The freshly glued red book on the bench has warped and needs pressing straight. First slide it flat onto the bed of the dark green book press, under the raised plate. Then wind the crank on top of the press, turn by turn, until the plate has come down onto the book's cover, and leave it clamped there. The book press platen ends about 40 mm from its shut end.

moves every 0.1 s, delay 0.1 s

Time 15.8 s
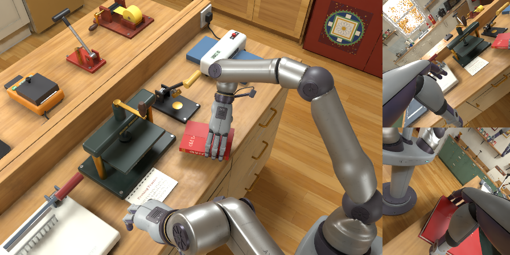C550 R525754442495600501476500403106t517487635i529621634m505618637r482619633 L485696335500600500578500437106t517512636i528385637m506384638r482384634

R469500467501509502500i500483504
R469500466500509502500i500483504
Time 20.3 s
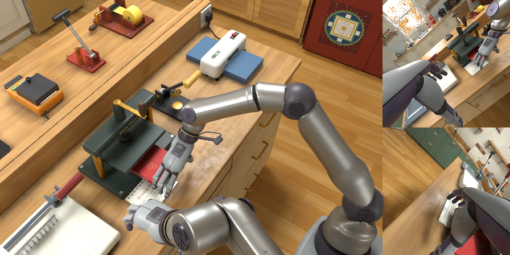C550 R491759411490599507445500417106t517477629i530626631m506625632r481626628 L485696335500600500578500437106t517512636i528385637m505384638r482384634

R521503530503500505500t500506504i499495503m500496503r500496503
R501502532502500503500t500502502m500501500r500498501
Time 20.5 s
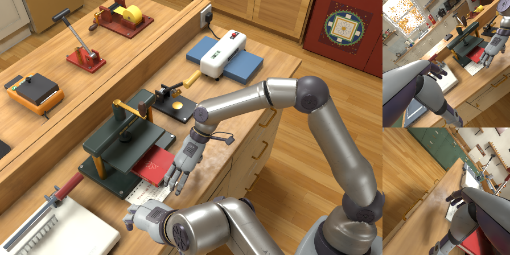C550 R498759414486599509445500417106t517484633i529618636m505618636r482618633 L485696335500600500578500437106t517512636i528385637m505384638r482384634

R483501528501500502500t500503500i500494502m500495502
R473501524501500500500t500499500i500498501m500498501
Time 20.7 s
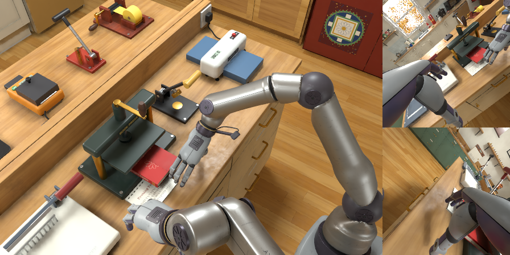C550 R499760421483598511445499417106t517486635i529616637m505618637r482617634 L485696335500600500578500437106t517512636i528385637m506384638r482384634

R470500521t500505501i500499500m500499500
R471500518t500500501m500501500
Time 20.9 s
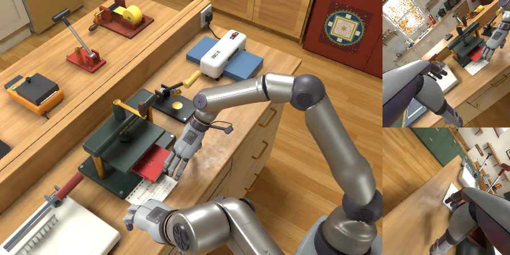C550 R493760427483598511445500417106t517487635i528613638m505615638r482616634 L485696335500600500578500437106t517512636i528385637m505384638r482384634

R476500516i500501500
R482501512
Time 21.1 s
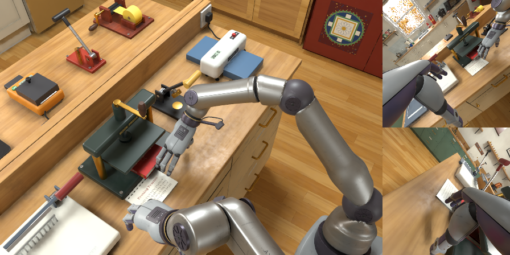C550 R487760431483598511445500417106t517489636i528614637m506616638r482616634 L485696335500600500578500437106t517512636i528385637m506384638r482384634

R489500507
R503497498
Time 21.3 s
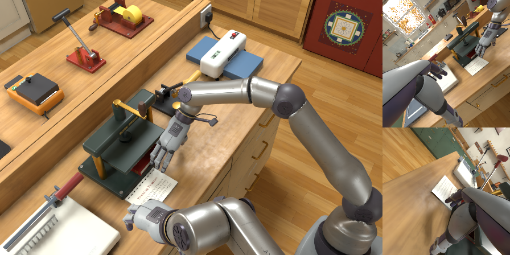C550 R483760433483598511445500417106t517488636i528615637m505616638r482616634 L485696335500600500578500437106t517512636i528385637m505384638r482384634

R517492489
R526482482
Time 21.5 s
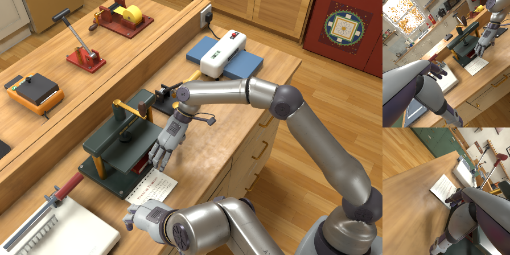C550 R483760434483598511445500417106t517487636i528615637m506616638r482616634 L484696335500600500578500437106t517512636i528385637m505384638r482384634

R529474480
R526465483
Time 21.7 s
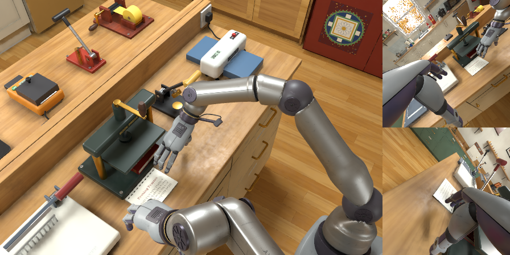C550 R488756430483598512445500417106t517487636i528615637m505616638r482616634 L484696335500600500578500437106t517512636i528385637m505384638r482384634

R519460487
R514464491
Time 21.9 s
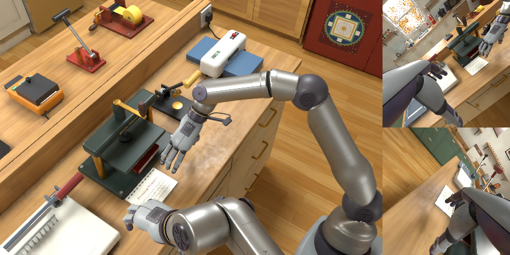C550 R494749426482598512445500417106t517487636i528615637m506616638r482616634 L485696335500600500578500437106t517512636i528385637m506384638r482384634

R510472494
R505485497
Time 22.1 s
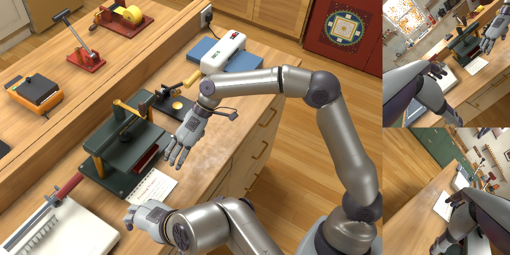C550 R498740424482598512445500417106t517487636i528615637m506616638r482616634 L485696335500600500578500437106t517512636i528385637m505384638r482384634

hold
hold
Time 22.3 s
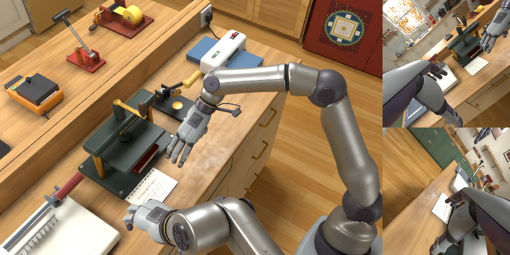C550 R499736423483598512445500417106t517487636i528615637m506616638r482616634 L485696335500600500578500437106t517512636i528385637m506384638r482384634

R500500500
Ri500501500
Rt518511503i501508497m500504500r500501500
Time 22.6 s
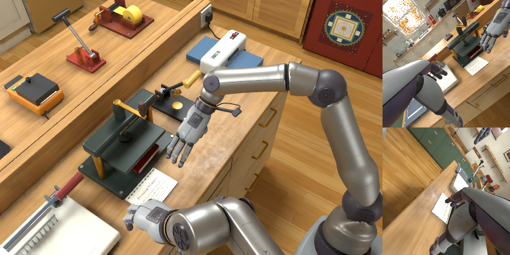C550 R499736423483598511445500417106t517487636i528615637m506616638r482616634 L485696335500600500578500437106t517512636i528385637m505384638r482384634

Rt552543496i502523488m500514497r499509498
Rt565575477i504536476m500532491r498522491
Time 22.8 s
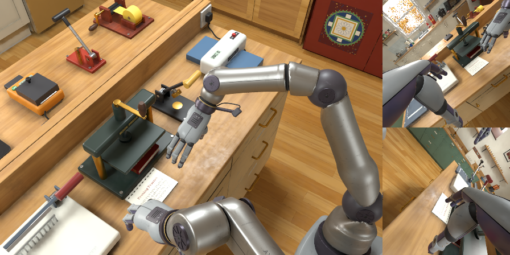C550 R499736423483598511445500417106t528493637i529620635m506618638r482617634 L485696335500600500578500437106t517512636i528385637m505384638r482384634

Rt541595455i504533474m500543480r497530485
Rt495587450i502519483m500533481r497527483
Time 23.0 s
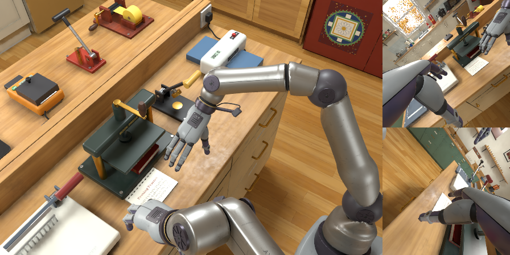C550 R499736423483598511445500417084t580542624i532644621m505640633r481631628 L485696335500600500578500437106t517512636i528385637m506384638r482384634

Rm500518486r498522482
Rt484520488i501504495m500509491r499508493
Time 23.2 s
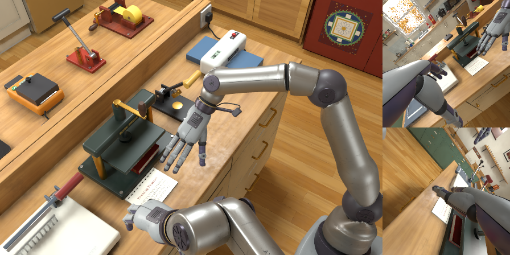C550 R499736423483598511445500417043t577600591i533656609m506662619r479650617 L485696335500600500578500437106t517512636i528385637m506384638r482384634

Rt494505498i499496503m500502498
Rt501499501i497476516m500485511r501490508
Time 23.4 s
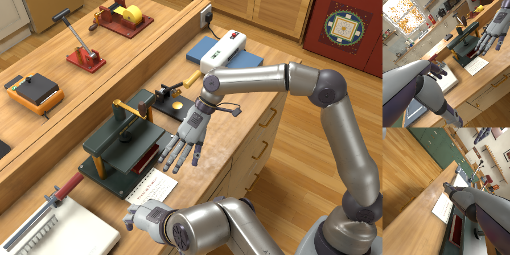C550 R499736423483598511445500417036t567610584i533658607m505667614r478656611 L485696335500600500578500437106t517512636i528385637m506384638r482384634

Rt503497502i495458520m500459521r503471516
Rt502496503i495455512m500449515r504455515
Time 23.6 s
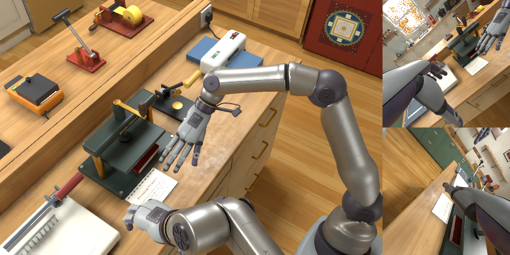C550 R499736423483598511445500417024t567610585i532642619m506658622r479650616 L485696335500600500578500437106t517512636i528385637m506384638r482384634

Rt503497501i497468504m500455506r504456507
Rt503498500m500473500r503472501
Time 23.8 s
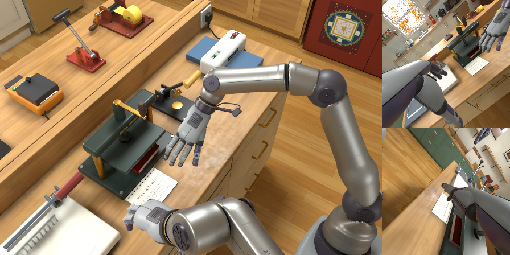C550 R499736423483598511445500417000t568608587i528612627m506621634r482618629 L485696335500600500578500437106t517512636i528385637m505384638r482384634

Rt502498501i499491499
Rr501494499
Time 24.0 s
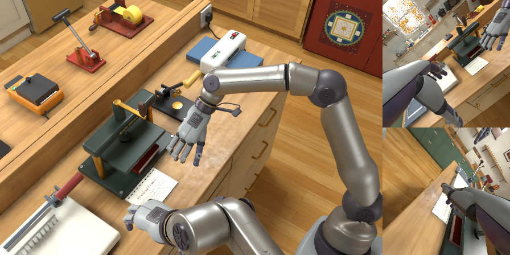C550 R499736423483598511445500417000t571606586i528603627m506605633r484601628 L485696335500600500578500437106t517512636i528385637m506384638r482384634

R500500500500501500500
R503500504501506498500i500499499
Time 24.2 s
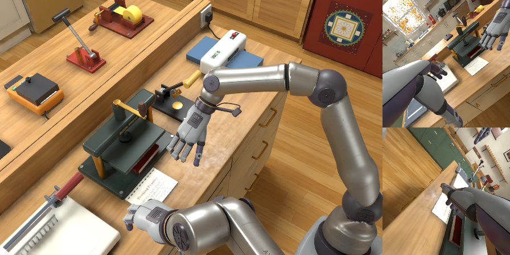C550 R499736423483598511444500417000t571606588i527599626m506603633r484598628 L485696335500600500578500437106t517512636i528385637m506384638r482384634

R507500509502512494500r500499500
R510500513502517491500
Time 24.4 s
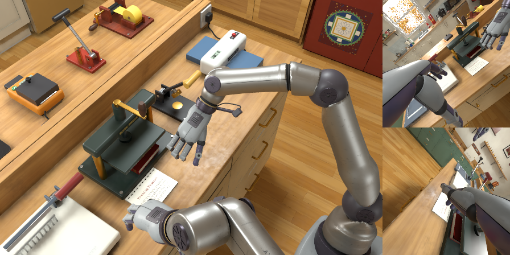C550 R500736424486598513439502421000t571605588i527598626m505603633r484597627 L485696335500600500578500437106t517512636i528385637m506384638r482384634

R511500516503521490500
R512499517504523490500
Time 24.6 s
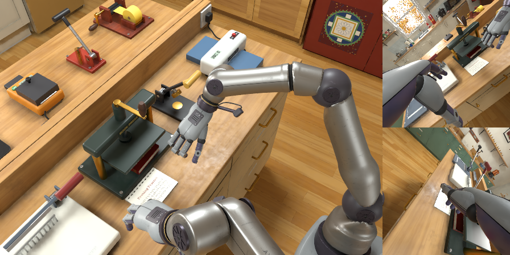C550 R503736428496599516429508430000t571605588i527598626m506603633r484596627 L485696335500600500578500437106t517512636i528385637m506384638r482384634

R511498517504524491500
R510498517504524492500
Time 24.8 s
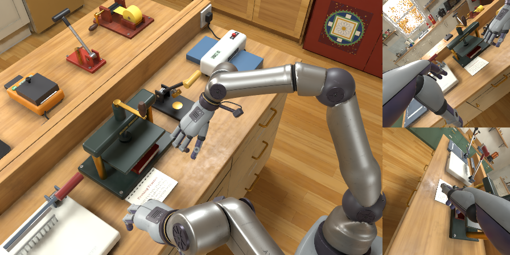C550 R506736431506598519419516444000t571605588i527598626m505603633r484596627 L485696335500600500578500437106t517512636i528385637m505384638r482384634

R508497517504525494500
R506495516505525496500
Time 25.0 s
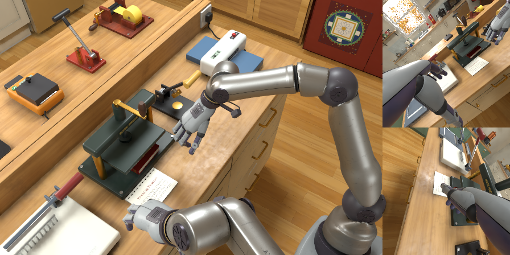C550 R508736435515597519411522461000t571605588i527598626m505603633r484596627 L485696335500600500578500437106t517512636i528385637m506384638r482384634

R504493516505525498500
R502491515505525500500
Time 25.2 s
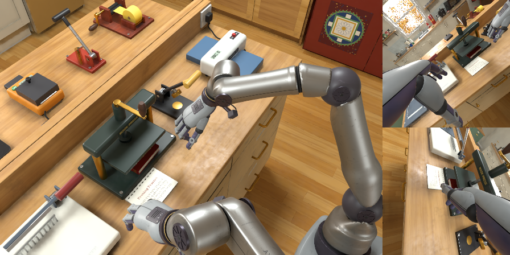C550 R510734439522596519406526479000t571605588i527598626m505603633r484596627 L485696335500600500578500437106t517512636i528385637m505384638r482384634

R500489515505525502500
R497487513505525505500
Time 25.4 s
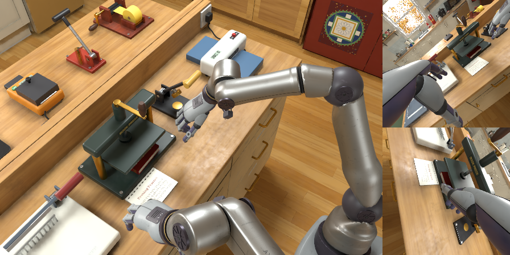C550 R510732442525595518403526498000t571605588i527598626m506603633r484596627 L485696335500600500578500437106t517512636i528385637m505384638r482384634

R494485511505524508500
R492484509505523510500
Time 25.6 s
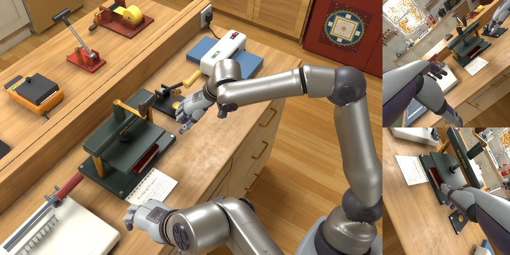C550 R509729445524596516404521518000t571605588i527598626m505603633r484596627 L485696335500600500578500437106t517512636i528385637m505384638r482384634

R491482508504523512500
R489481506503521514500
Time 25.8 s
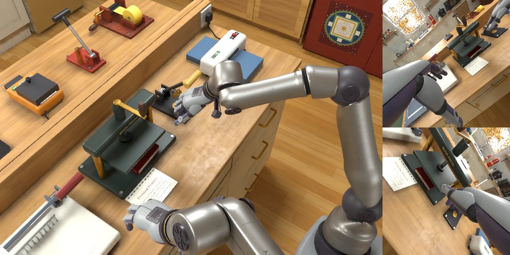C550 R507726447519597516407512535000t571605588i527598626m505603633r484596627 L485696335500600500578500437106t517512636i528385637m506384638r482384634

R487480503503519516500
R485478500502519518500
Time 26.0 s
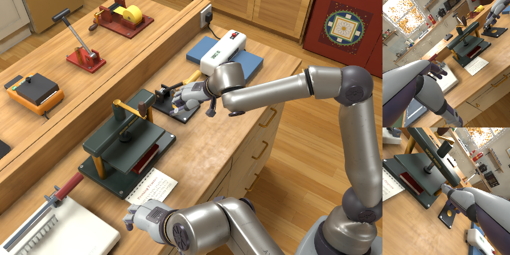C550 R504721448511598516413502550000t571605588i527598626m506603633r484596627 L485696335500600500578500437106t517512636i528385637m505384638r482384634

R485477497500517519500
R484477494499515521500
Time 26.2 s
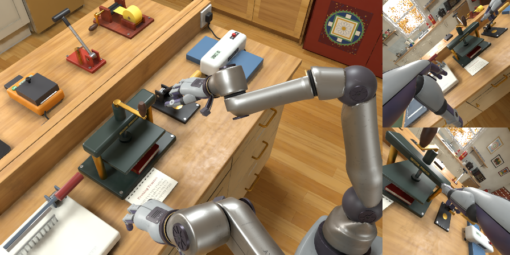C550 R500716448499599516422490561000t571605588i527598626m506603633r484596627 L485696335500600500578500437106t517512636i528385637m506384638r482384634

R483476490498513523500
R483476486496511523500
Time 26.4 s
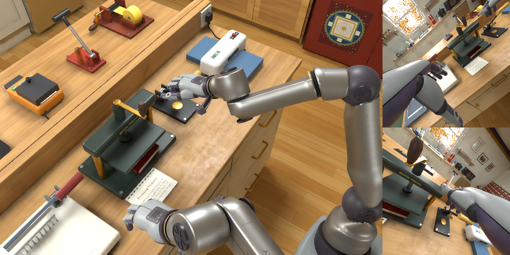C550 R496711446485598516431478569000t571605588i527598626m505603633r484596627 L485696335500600500578500437106t517512636i528385637m506384638r482384634

R484476484494509523500
R485476480493507524500
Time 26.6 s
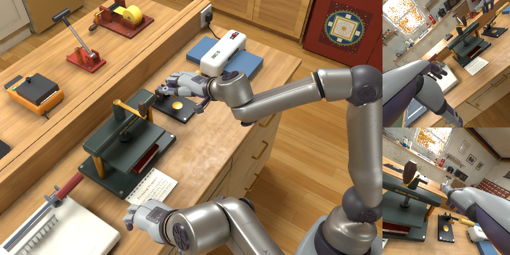C550 R492706443470594514442470575000t571605588i527598626m506603633r484596627 L485696335500600500578500437106t517512636i528385637m506384638r482384634

R486477476492506524500
R484477474490504524500
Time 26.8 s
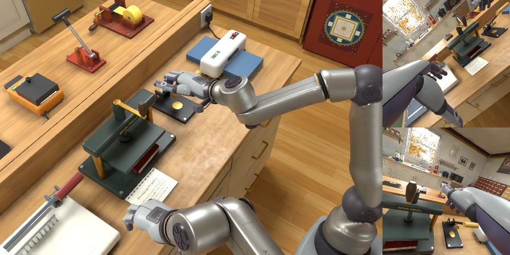C550 R488700438454588512451464580000t571605588i527598626m505603633r484596627 L485696335500600500578500437106t517512636i528385637m505384638r482384634

R481478476490503524500
R476484486491503519500
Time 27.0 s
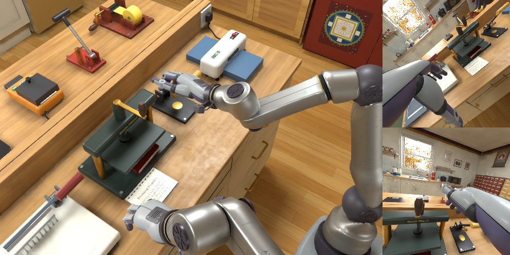C550 R484694432439579507461462584000t571605588i527598626m505603633r484596627 L485696335500600500578500437106t517512636i528385637m505384638r482384634

R470490496493504513500
R472495503495504507500
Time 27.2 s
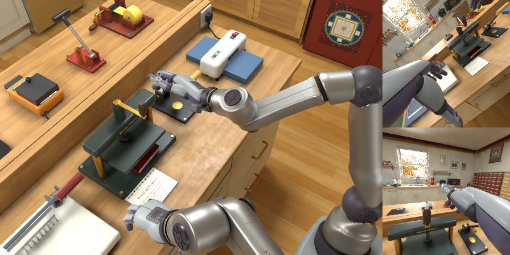C550 R477691429430571504468463587000t571605588i527598626m505603633r484596627 L485696335500600500578500437106t517512636i528385637m506384638r482384634

R479498506497503503500
R489500505
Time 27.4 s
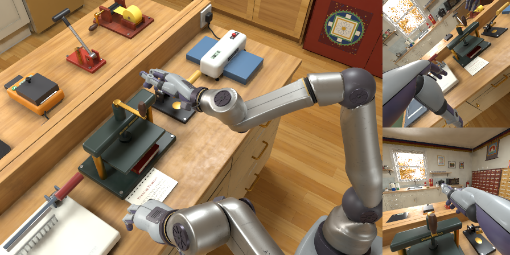C550 R472690430427568504472465589000t571605588i527598626m505603633r484596627 L485696335500600500578500437106t517512636i528385637m506384638r482384634

hold
hold
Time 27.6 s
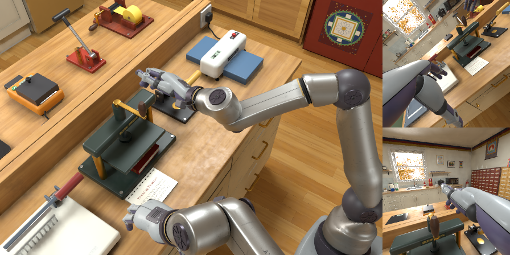C550 R470690431427568504472465590000t571605588i527598626m506603633r484596627 L485696335500600500578500437106t517512636i528385637m505384638r482384634

hold
R500502483500499500500
R499503466499497500500
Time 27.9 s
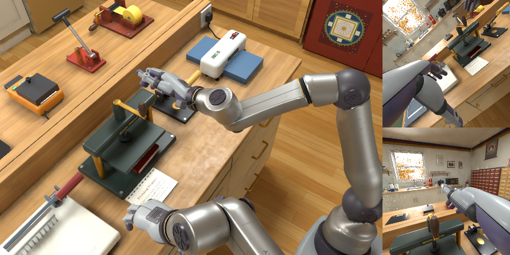C550 R470690431427568504472465589000t571605588i527598626m505603633r484596627 L485696335500600500578500437106t517512636i528385637m506384638r482384634

R494502454500496500500
R487502452501496500500
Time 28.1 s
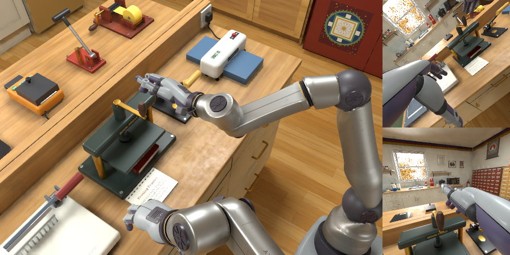C550 R470691423427568502471465589000t571605588i527598626m506603633r484596627 L485696335500600500578500437106t517512636i528385637m505384638r482384634

R476502452502495501500
R467502459503494503500
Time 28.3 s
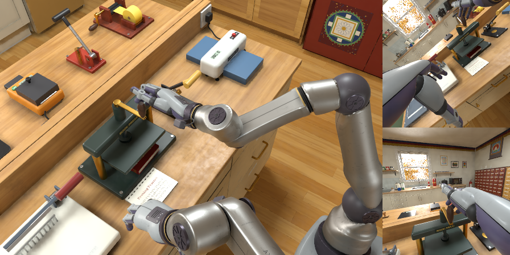C550 R467691413427568501468464588000t571605588i527598626m505604634r484596627 L485696335500600500578500437106t517512636i528385637m505384638r482384634

R458503469504493504500
R451503480505494506500m500496499
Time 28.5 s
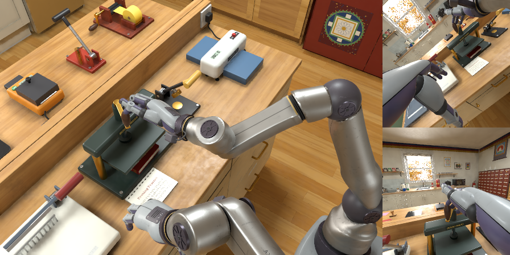C550 R460691404425567499465462586000t571605588i527598626m505605633r484596627 L485696335500600500578500437106t517512636i528385637m506384638r482384634

R448503493506495507500
R448503506506495508500
